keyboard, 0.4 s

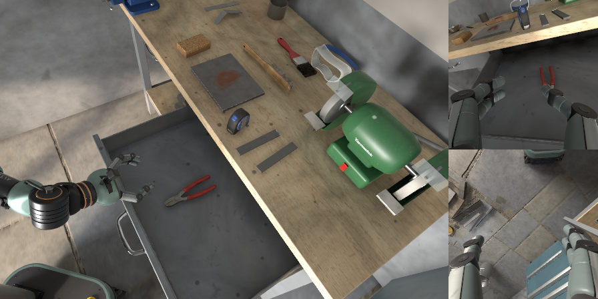R -10 666 -375, 0 100 0, 23 0 97, 126, tips 0 -75 146, 12 74 147, -12 74 147. L -161 710 356, 63 48 60, 54 29 -79, 59, tips 0 39 145, 12 -38 146, -12 -37 146. Camera 870, 8 84 53, 100 -9 0

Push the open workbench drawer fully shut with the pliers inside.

L> a84 f10 s21 i1 e7 j1
